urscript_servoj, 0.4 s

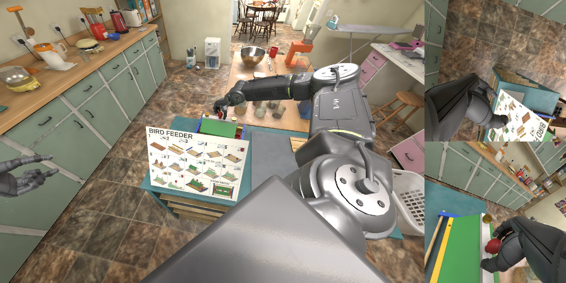R joints 98 68 -123 89 78 -30 24, 559 -408 181, -2 -1 -100, 99 11 -2, 48, tips 13 9 105, 17 69 105, 4 70 105, -11 70 103, -23 72 92. L joints 118 65 -119 108 117 -59 135, 505 201 355, 22 -89 -40, 2 -41 91, 25, tips 13 -13 105, 13 -66 106, 6 -37 62, -8 -34 56, -18 -33 50. Torso joints 882. Base. Head -35 52. Camera 115 -44 686, 50 -35 -79, -57 -82 0
servoj([1.7078, 1.1946, -2.1493, 1.5543, 1.3570, -0.5208, 0.4207]) # right
rq_move(102) # right
set_thumb([0.013, 0.009, 0.105]) # right
set_index([0.017, 0.069, 0.105]) # right
set_middle([0.004, 0.070, 0.105]) # right
set_ring([-0.011, 0.070, 0.103]) # right
set_little([-0.023, 0.072, 0.092]) # right
servoj([2.0617, 1.1416, -2.0718, 1.8906, 2.0440, -1.0271, 2.3510]) # left
rq_move(175) # left
set_thumb([0.013, -0.013, 0.105]) # left
set_index([0.013, -0.066, 0.106]) # left
set_middle([0.006, -0.037, 0.062]) # left
set_ring([-0.008, -0.034, 0.056]) # left
set_little([-0.018, -0.033, 0.050]) # left
set_torso([0.882])
set_base([0.000, 0.000, 0.0000])
set_head([-0.6112, 0.9063])

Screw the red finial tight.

servoj([1.4176, 1.1313, -1.7595, 1.1984, 2.2164, -0.8311, -1.0672]) # right
rq_move(101) # right
set_thumb([0.013, 0.008, 0.105]) # right
set_index([0.017, 0.070, 0.105]) # right
servoj([2.0722, 1.1388, -2.0838, 1.8895, 2.0496, -1.0244, 2.3484]) # left
set_middle([0.005, -0.037, 0.062]) # left
set_ring([-0.008, -0.034, 0.055]) # left
set_base([0.000, 0.000, -0.0002])
set_head([-0.6084, 0.9065])
